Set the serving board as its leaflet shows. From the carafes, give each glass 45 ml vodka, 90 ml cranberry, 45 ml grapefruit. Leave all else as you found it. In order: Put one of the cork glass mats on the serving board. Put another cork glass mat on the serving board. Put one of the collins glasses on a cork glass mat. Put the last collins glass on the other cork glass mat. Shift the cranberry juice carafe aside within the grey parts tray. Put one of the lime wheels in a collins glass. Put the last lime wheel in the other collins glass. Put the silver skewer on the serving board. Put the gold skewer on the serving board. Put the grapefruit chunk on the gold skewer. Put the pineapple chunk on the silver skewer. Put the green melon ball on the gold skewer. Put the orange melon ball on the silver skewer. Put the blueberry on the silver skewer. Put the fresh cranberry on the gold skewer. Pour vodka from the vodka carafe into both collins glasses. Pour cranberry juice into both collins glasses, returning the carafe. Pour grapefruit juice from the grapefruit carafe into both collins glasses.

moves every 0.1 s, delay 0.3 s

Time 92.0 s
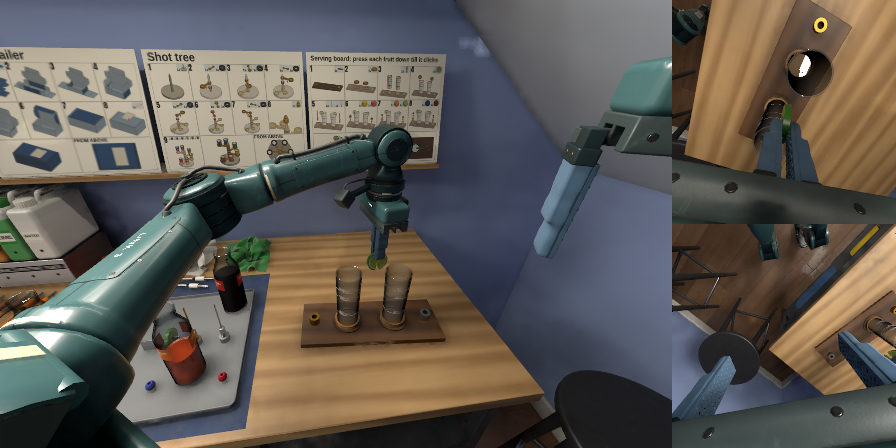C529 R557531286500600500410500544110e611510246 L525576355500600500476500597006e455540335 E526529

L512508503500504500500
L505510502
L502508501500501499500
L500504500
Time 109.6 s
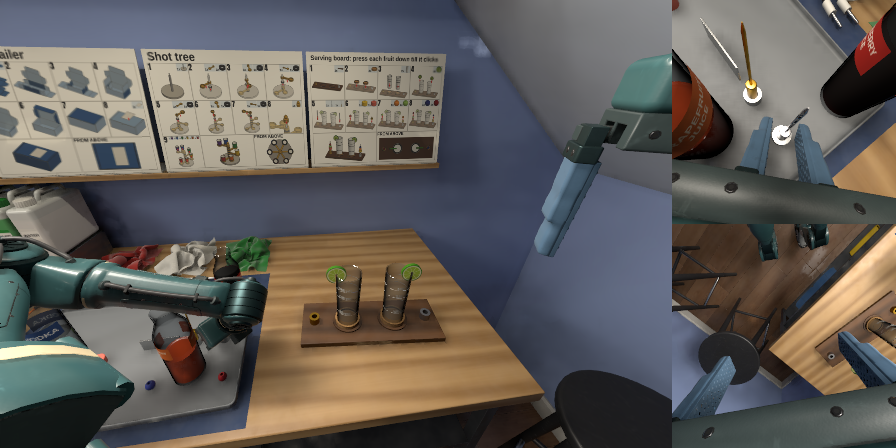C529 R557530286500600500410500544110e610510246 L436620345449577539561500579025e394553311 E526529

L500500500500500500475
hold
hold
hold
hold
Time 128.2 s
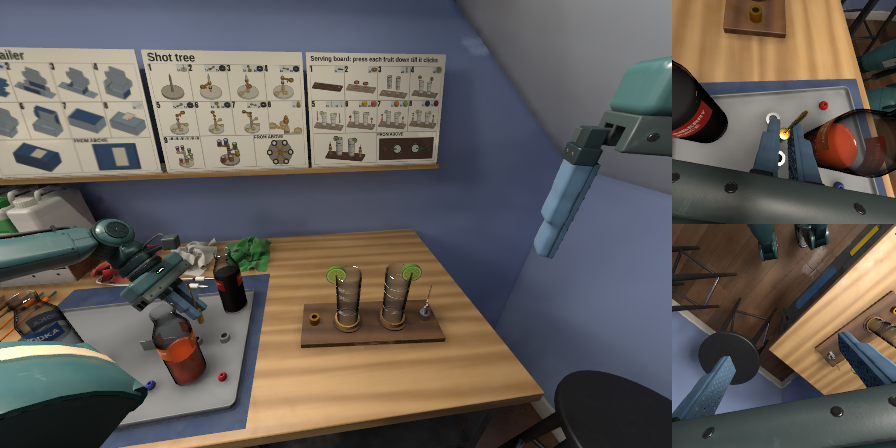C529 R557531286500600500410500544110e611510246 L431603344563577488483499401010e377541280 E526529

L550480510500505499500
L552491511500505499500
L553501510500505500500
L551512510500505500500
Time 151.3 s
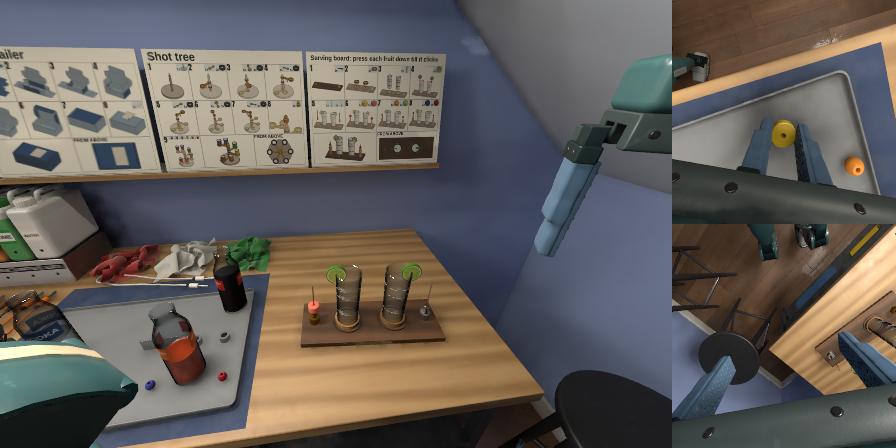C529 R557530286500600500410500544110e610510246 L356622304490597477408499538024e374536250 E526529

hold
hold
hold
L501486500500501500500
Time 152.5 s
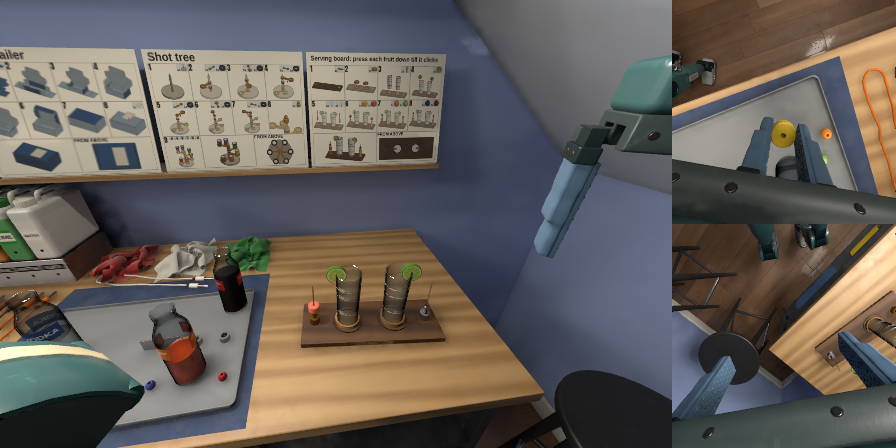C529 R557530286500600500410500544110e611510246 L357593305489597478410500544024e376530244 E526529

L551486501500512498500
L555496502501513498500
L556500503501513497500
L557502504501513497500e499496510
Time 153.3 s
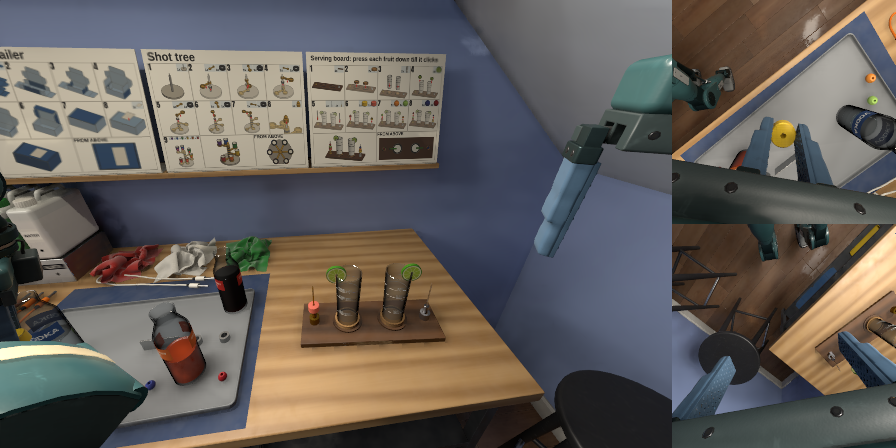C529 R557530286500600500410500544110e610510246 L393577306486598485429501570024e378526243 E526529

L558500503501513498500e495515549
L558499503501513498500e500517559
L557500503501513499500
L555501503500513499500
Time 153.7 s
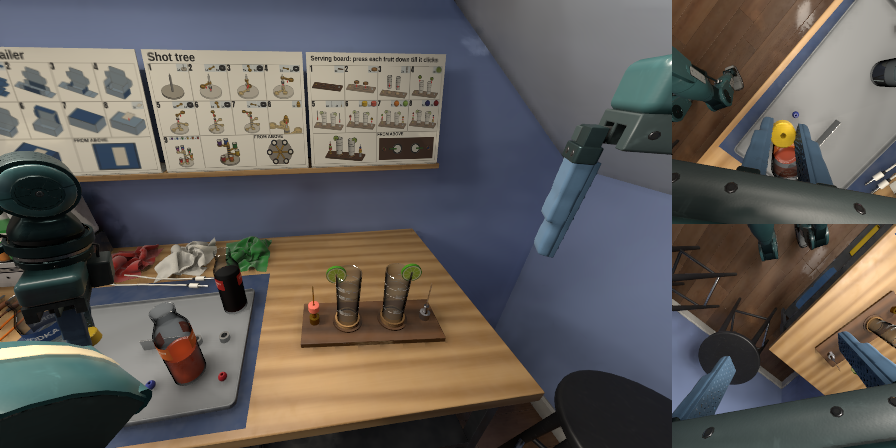C529 R557530286500600500410500544110e611510246 L416577308485598489443501582024e376527254 E526529

L553502502500512499500
L541502501500509498500
Re500500500 L526502501500506499500e519519537
L514500502500503500500e512504519
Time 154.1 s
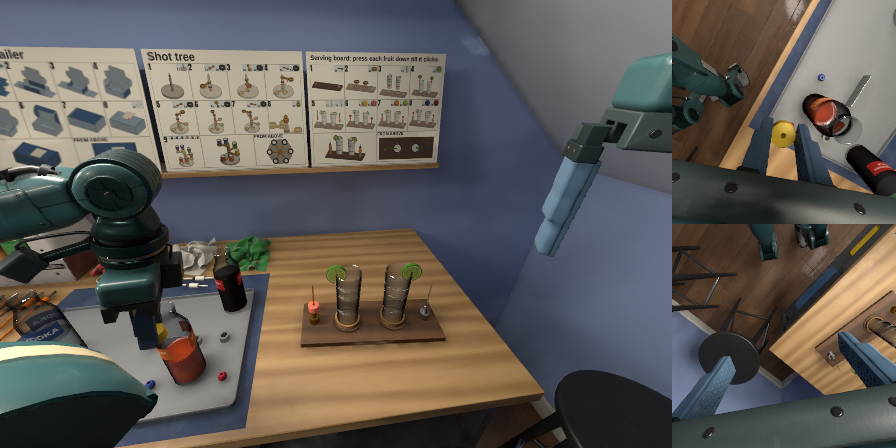C529 R557530286500600500410500544110e610510246 L439577309484599493460500592024e378536282 E526529

L512499502501503500500e511500517
Re500499500 L513500502500503500500e511501515
L512501502500503500500e510502515
Re499500500 L511500502500503500500e510500513
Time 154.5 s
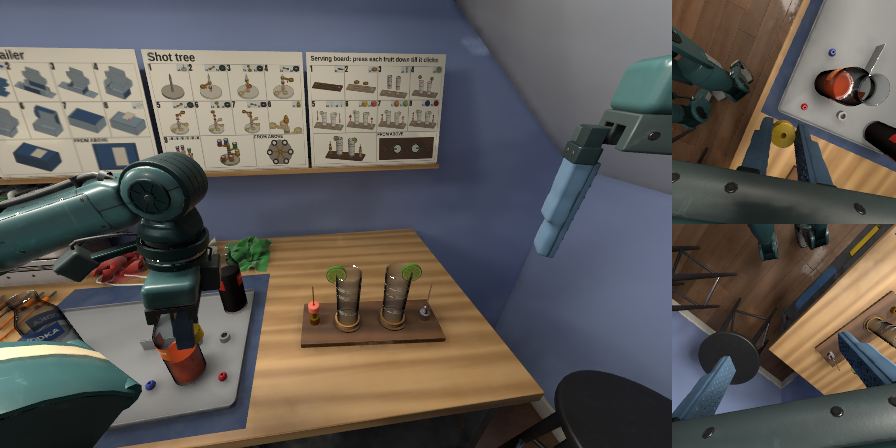C529 R556531286500600500410500544110e611510246 L450578309485599495467500594024e386546301 E526529

L511500502500503500500e510501513
L512500502500503500500e511501514
Re500501500 L519501504501505500500e518500519
L534501511501508500500e533499533
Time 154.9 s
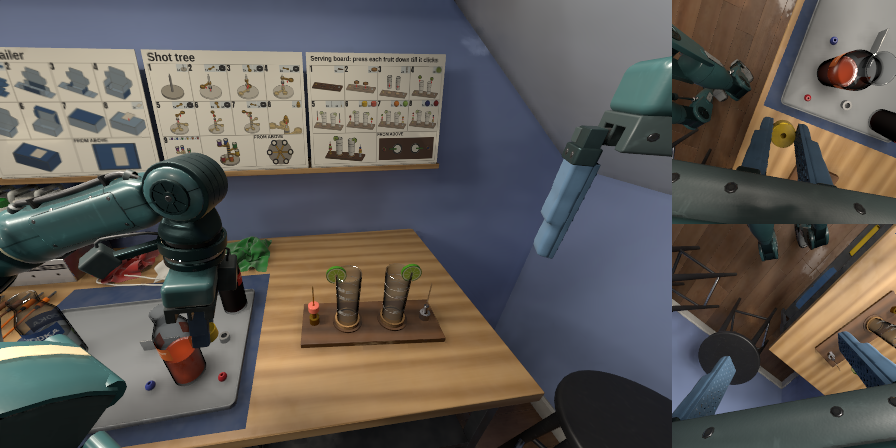C529 R557530286500600500410500544110e611510246 L454578310484599496471500596024e391546307 E526529

Re500501500 L547501517501512500500e547496540
L553501522500513500500e551488536
L553501525501513500500e547480528
L551499526501513500500e547476522
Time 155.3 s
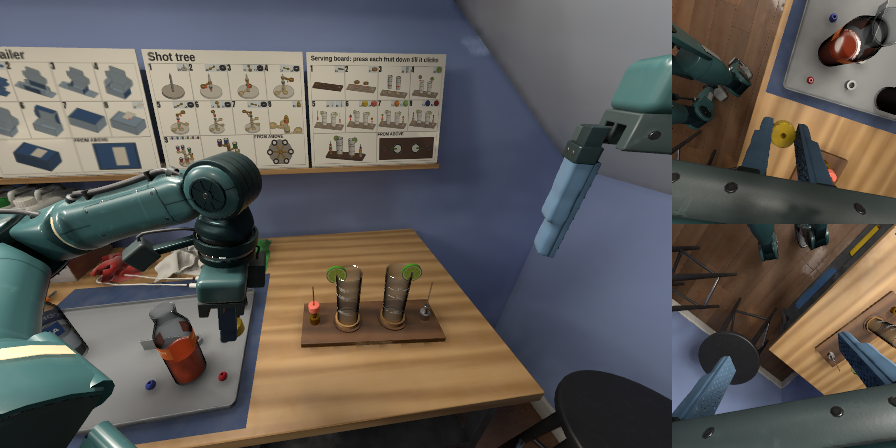C529 R557530286500600500410500544110e611510246 L465578313484599498480499598024e400546316 E526529

L551499526501514500500e545471516
L551499527501514500500e545468511
L551499527501514500500e546471507
L551498527501513500500e548483506
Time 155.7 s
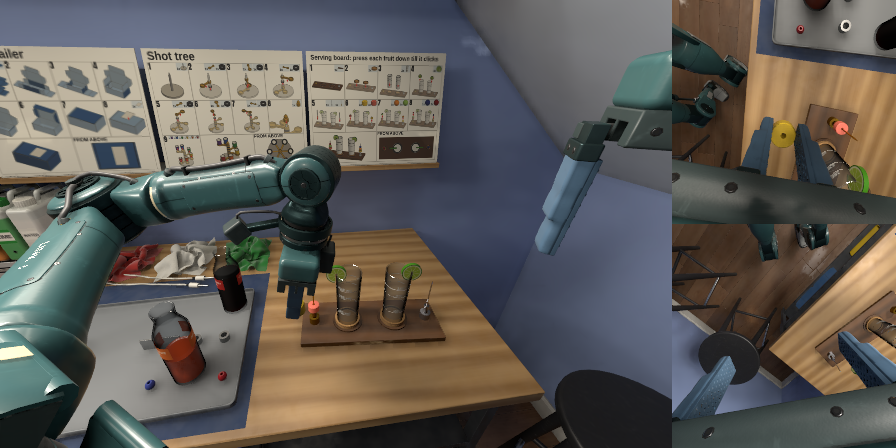C529 R556530286500600500410500544110e610510246 L487578323482598501499499600024e421539329 E526529

L551498527501513500500e550493505
L550499527501514501500
L550500528501514501500
L550501527501513501500
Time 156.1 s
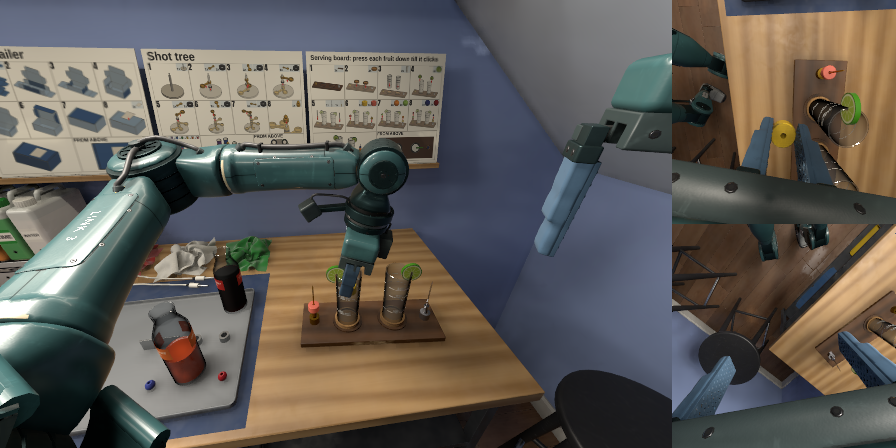C529 R557530286500600500410500544110e610510246 L511577335481598506521498598024e446528333 E526529

L550501526501513501500
L549501527501514502500
L548503527501514502500
L546510525501514501500
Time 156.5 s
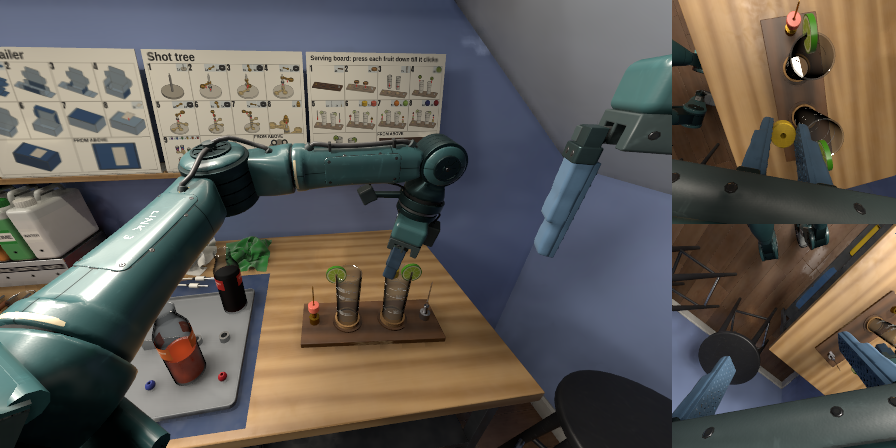C529 R557530286500600500410500544110e610510246 L529577345481598510537498593024e462528333 E526529

L540519521501513501500
L527528515501510501500
L515531510501506501500
L506526506501504500500
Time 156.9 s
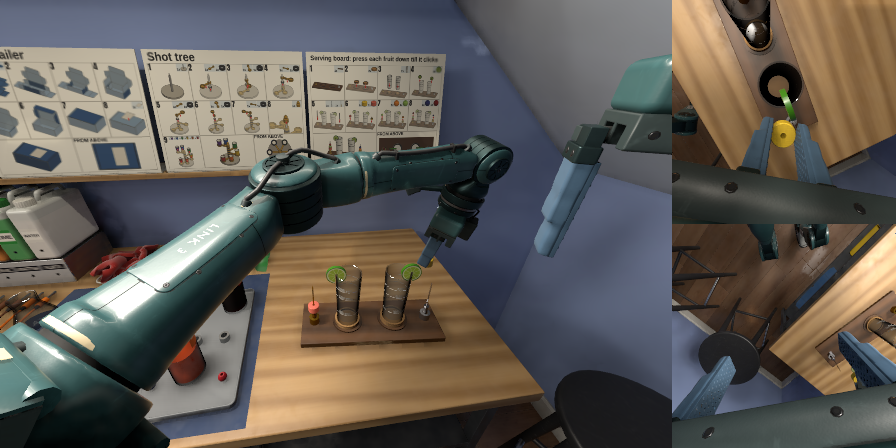C529 R557530286500600500410500544110e610510246 L548580355480597514554499584024e485531326 E526529

L501518503500502500500e502507500
L500512501e500503500
L500507500
L501504499
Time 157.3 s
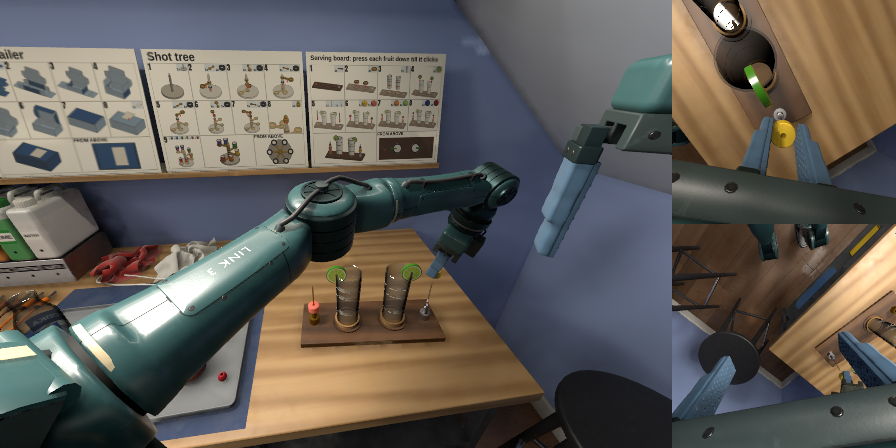C529 R557530286500600500410500544110e610510246 L554590358480596517561499579024e496538321 E526529

L500501500
hold
hold
L500502501
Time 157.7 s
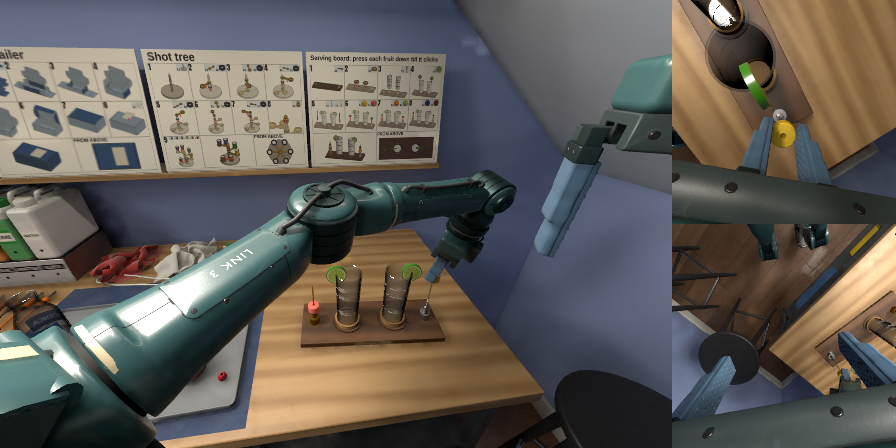C529 R557530286500600500410500544110e610510246 L555593358480597517561499579024e496539321 E526529

L501504501
hold
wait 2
L499500500
L499501500
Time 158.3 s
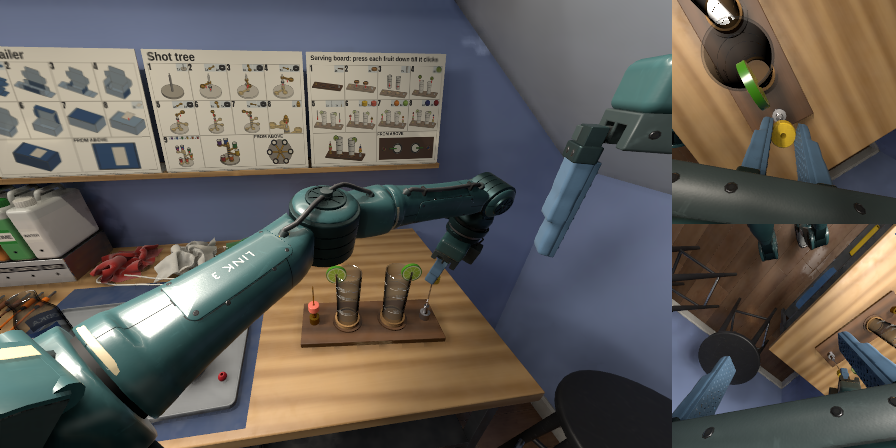C529 R557530286500600500410500544110e610510246 L555594358480597516561499579024e497540320 E526529

L499504500
L500509500
L500516500
L500523501
L499527500
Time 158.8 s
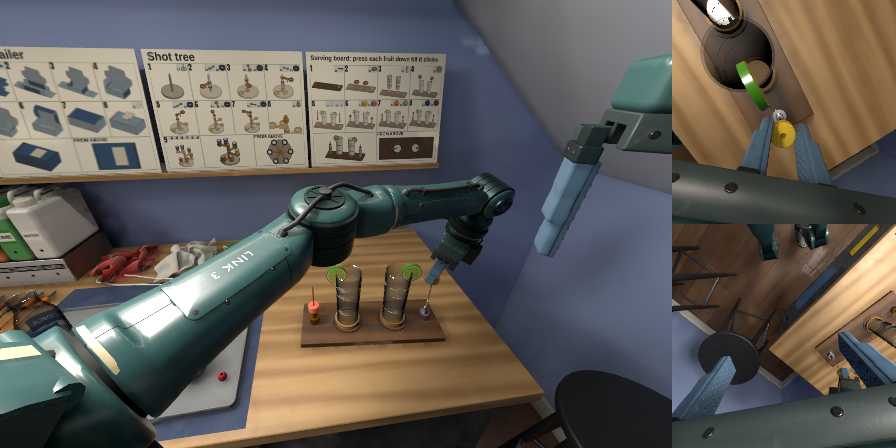C529 R557530286500600500410500544110e610510246 L554595358480597516561499579024e496540321 E526529

L499528500
L500527500
L501525501
L501518501
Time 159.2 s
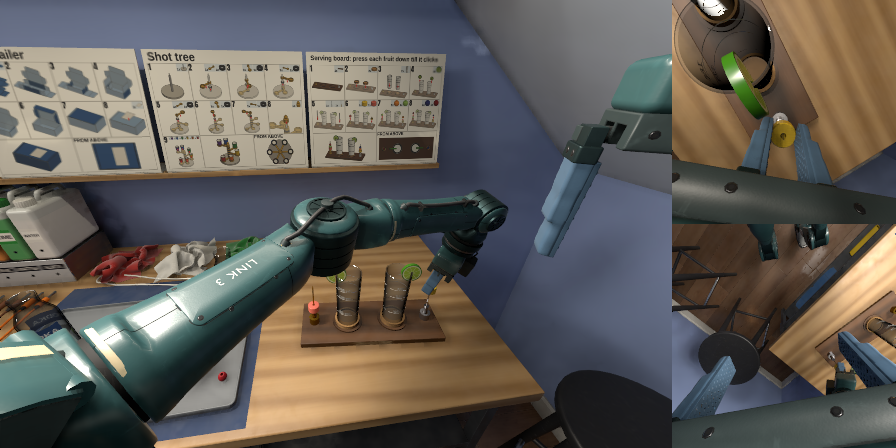C529 R557530286500600500410500544110e610510246 L554603358480597516561499579024e496545321 E526529

L501511500
hold
L500505500500501500500
hold
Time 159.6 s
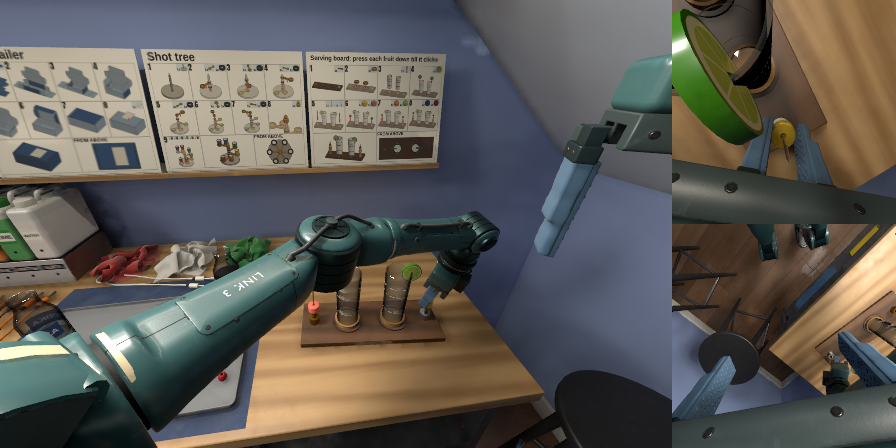C529 R557530286500600500410500544110e610510246 L554613359479597516561500579024e497550320 E526529

hold
L500500500
L500496501
L500495501
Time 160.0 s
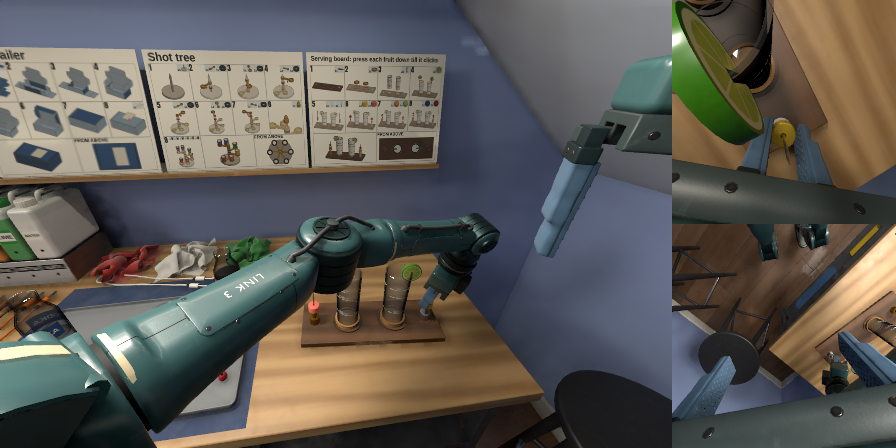C529 R557530286500600500410500544110e611510246 L555613359480596517561499579024e498550320 E526529

hold
hold
hold
hold
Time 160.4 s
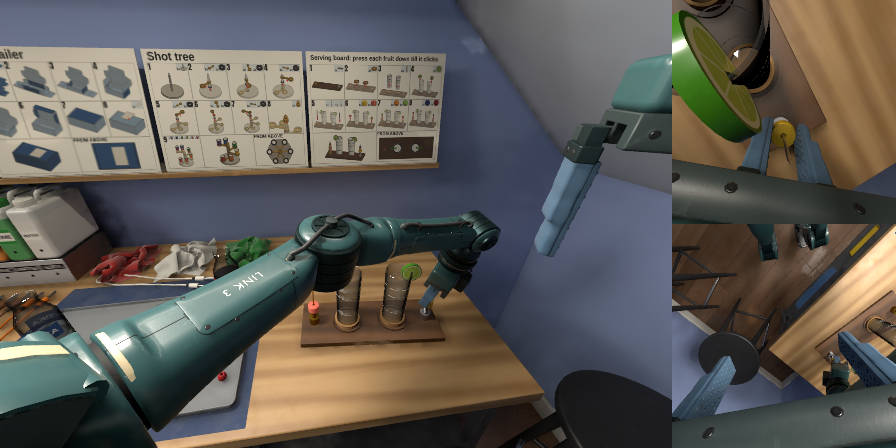C529 R557530286500600500410500544110e610510246 L554612359480597516562500579024e497550320 E526529

L500503500
L500506500
hold
L500502500500500500514
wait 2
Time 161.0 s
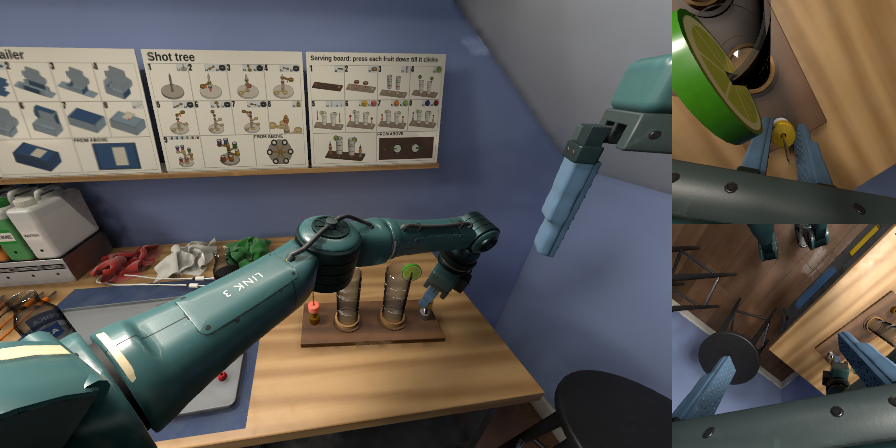C529 R557530286500600500410500544110e610510246 L554613359480597516562499579024e497550320 E526529

hold
hold
hold
L500486500501498500500e498488501
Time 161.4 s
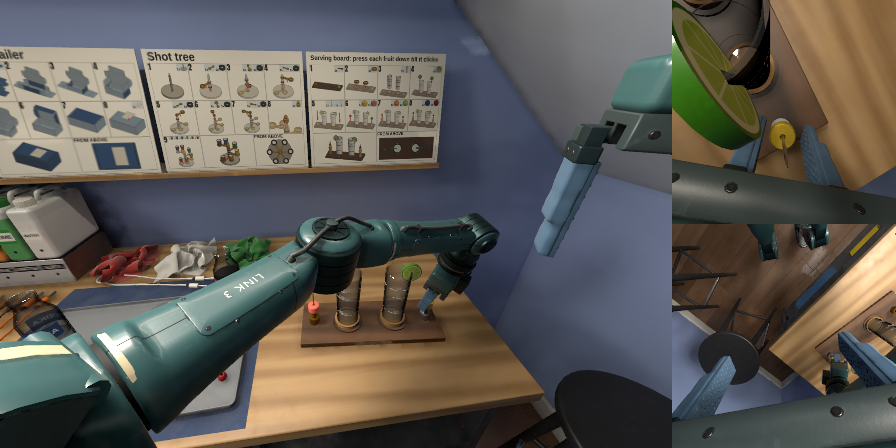C529 R557530286500600500410500544110e610510246 L554614359480597516562500579038e497551320 E526529

L500470501501496499500
L501454501501494498500
L501447499501493498500
L498442498502491498500
L494445498502489498495
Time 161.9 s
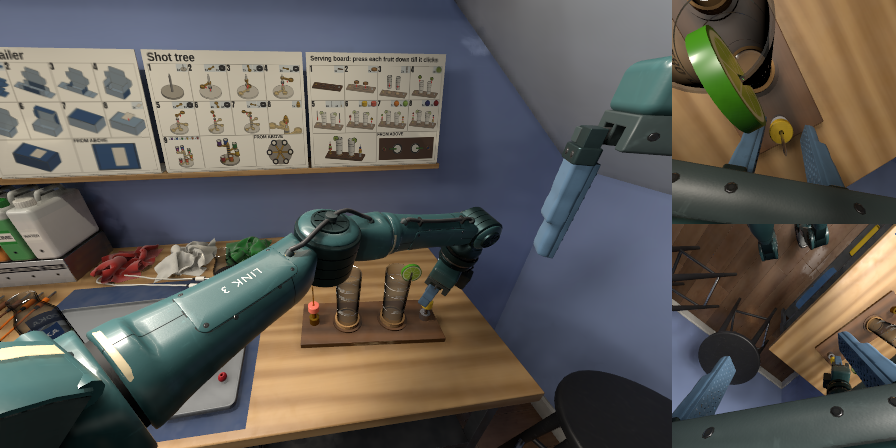C529 R556531286500600500410500544110e610510246 L554608359480596517559498580038e497547321 E526529

L485455497503486497500e480471507
L477467496503483496500e469476513
L469482496503481496500
L466493497503480495500
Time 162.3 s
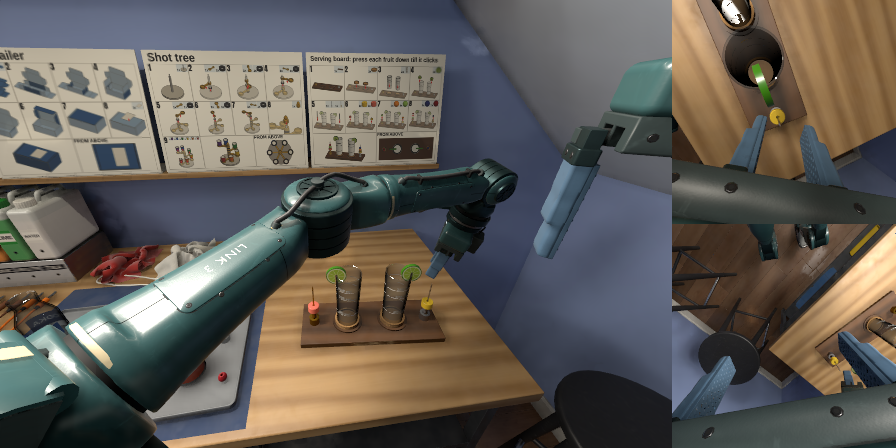C529 R557531286500600500410500544110e611510246 L554586358481597517549494587033e494536321 E526529

L464499496503480495500
L464500496503481495500
L464500496503481495500
L464501496503480495500
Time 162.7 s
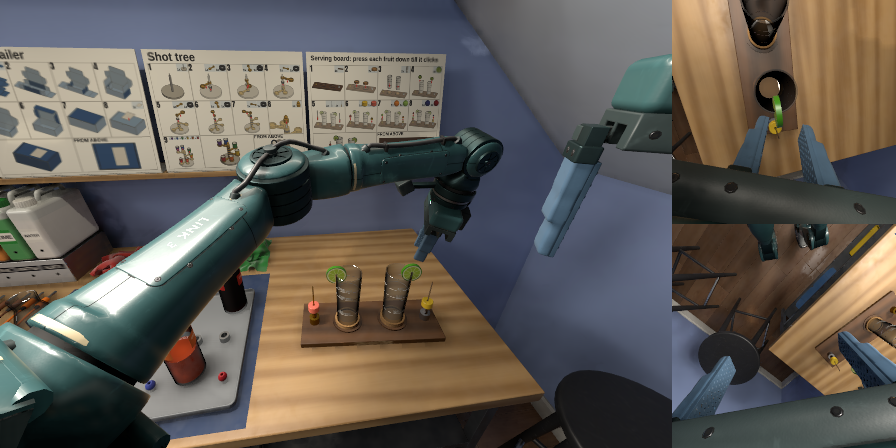C529 R557530286500600500410500544110e610510246 L542576357483597517524487596033e479528328 E526529

L464501495502480496500e460497504
L464502495502481496500
L464502495502481496500
L464502495503480495500
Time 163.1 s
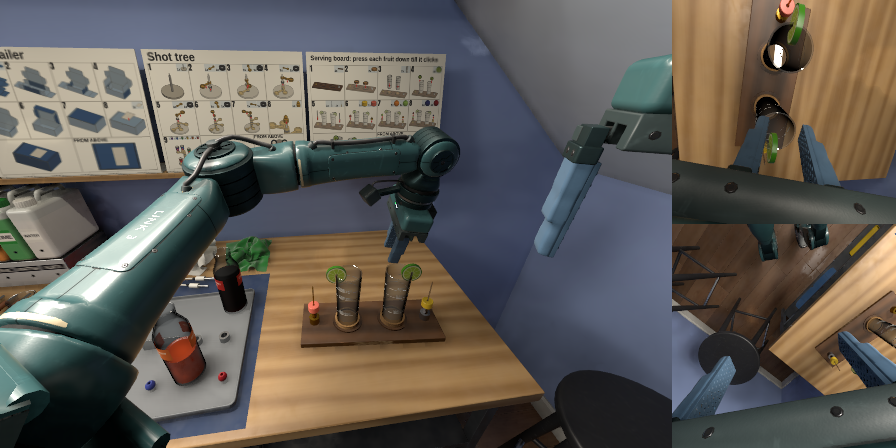C529 R557530286500600500410500544110e610510246 L527576355486597518495481598033e461528333 E526529

L465501495502480495500
L465500495502481495500
L465500496502481496500
L465500496502481496500
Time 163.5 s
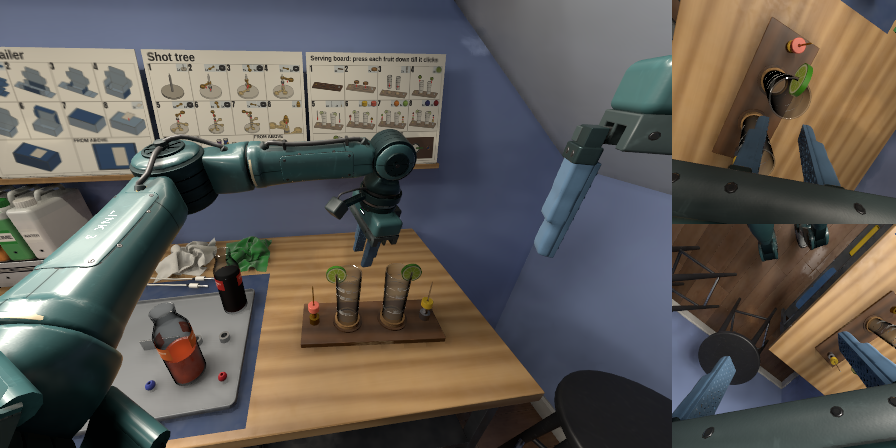C529 R557530286500600500410500544110e611510246 L512577353487598518467479592033e445528333 E526529

L465501496502481495500e464503489
L464501496502480495500e464503487
L464500496502480495500e464504485
L464499495501481495500
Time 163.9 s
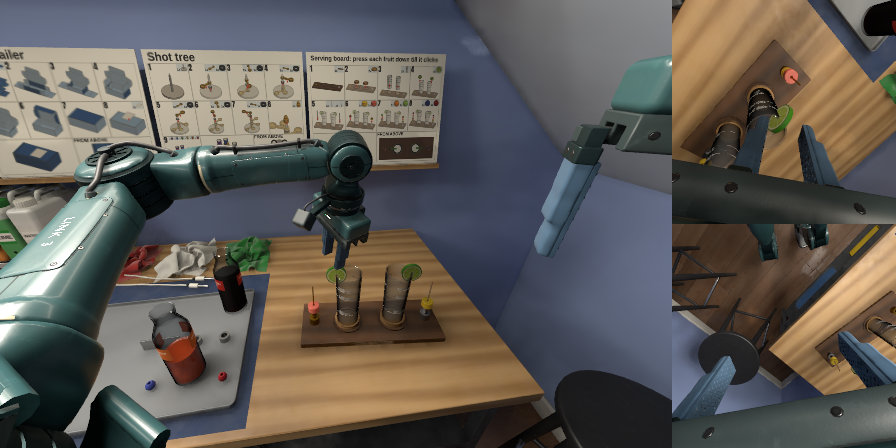C529 R557530286500600500410500544110e611510246 L498577352489598518442479578033e429530331 E526529

L464500495501481496500
L464500495501480496500
L465500496501480495500
L466499496501481495500
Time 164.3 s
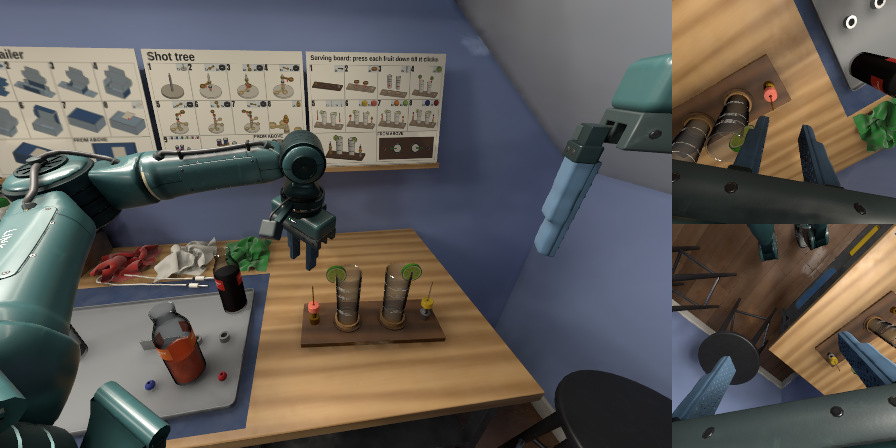C529 R557530286500600500410500544110e610510246 L483576350492598518420483558033e414532324 E526529

L466499496502481495500
L466499496501481495500
L465500496501481495500
L465500496501481496500
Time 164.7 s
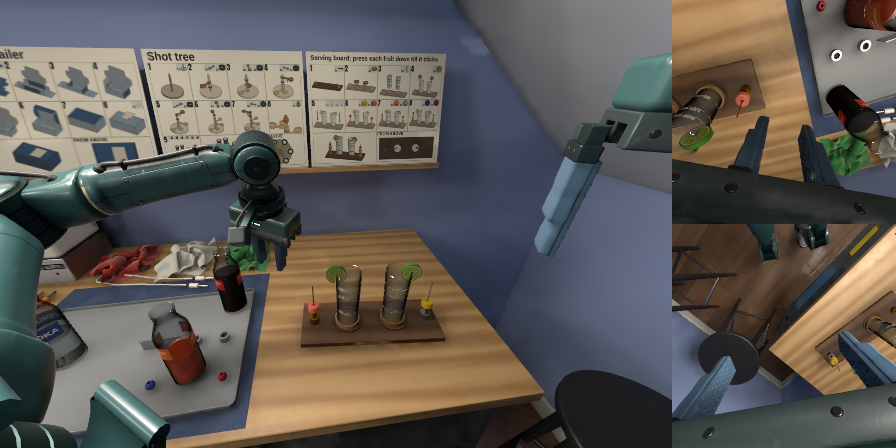C529 R557530286500600500410500544110e610510246 L468576348494598518406488533033e401536316 E526529

L464500496501480496500
L464500495501480495500
L464500494500481495500
L465500494500481495500
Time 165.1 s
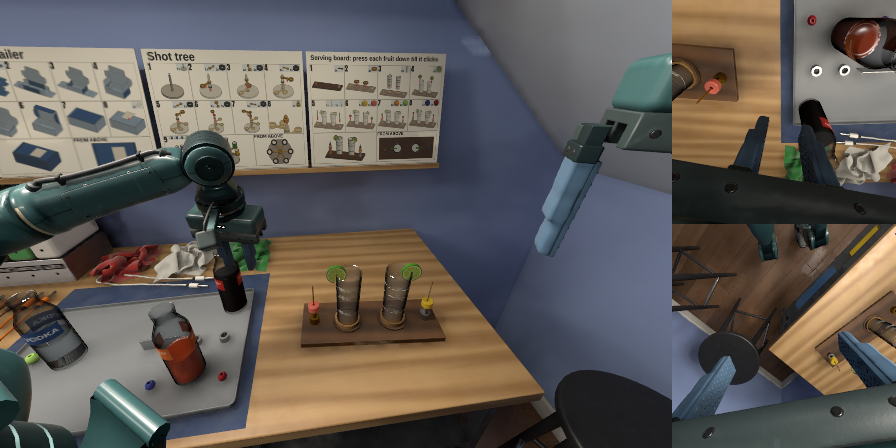C529 R557530286500600500410500544110e610510246 L453576347496598518400495506033e390541305 E526529

L465500495500480495500
L465501496500480495500
L466501496500481495500e491515474
L466501495500481495500
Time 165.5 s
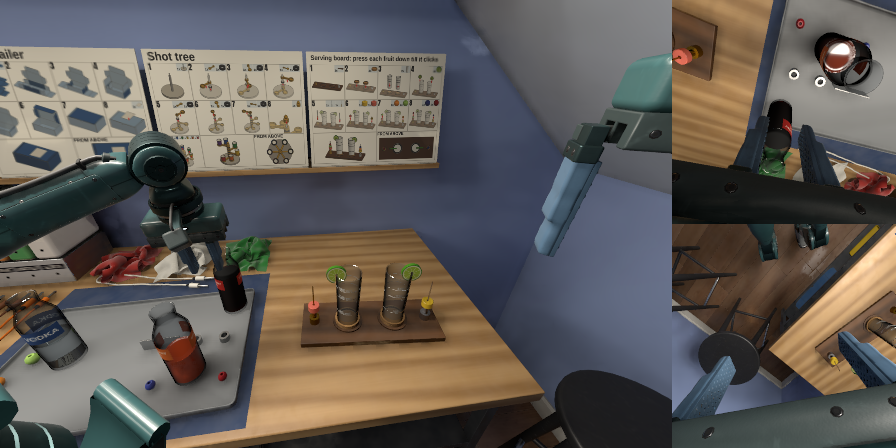C529 R557530286500600500410500544110e610510246 L438576344498598518403502478033e382546292 E526529

L466500495500480495500
L465499495500480496500
L465500494500481496500
L464500494500481495500e495500473
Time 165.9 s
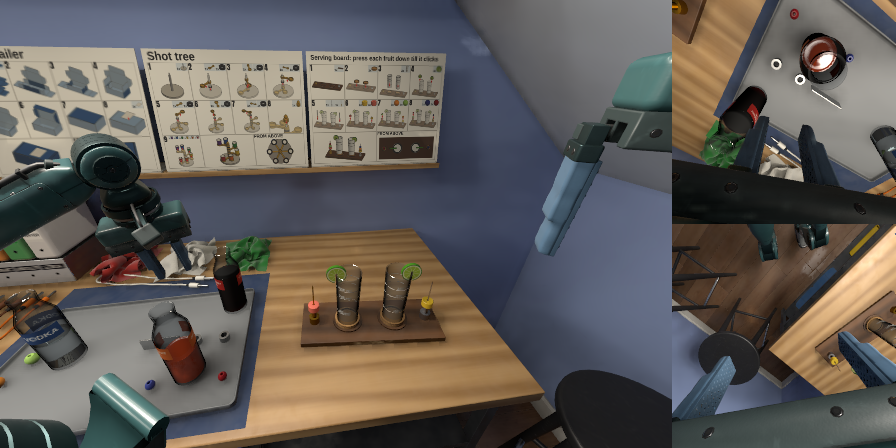C529 R557530286500600500410500544110e610510246 L424576343501598518413510451033e377552281 E526529

L464500495499480495500e495493473
L464499497499480495500e496490476
L465499498500481495500e498492481
L465500497499481495500e498491481
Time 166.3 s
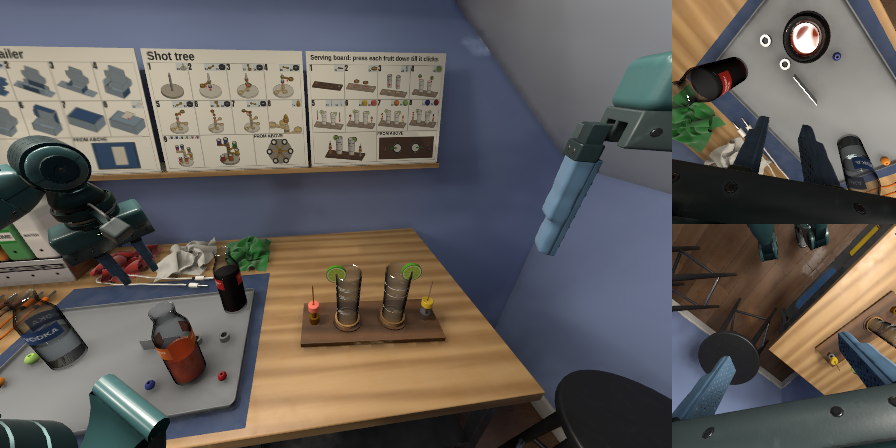C529 R557530286500600500410500544110e610510246 L409576340503598519431515429033e375555270 E526529

L466500496499481495500
L466500496499481495500
L465500496500480495500
L464500495499480495500
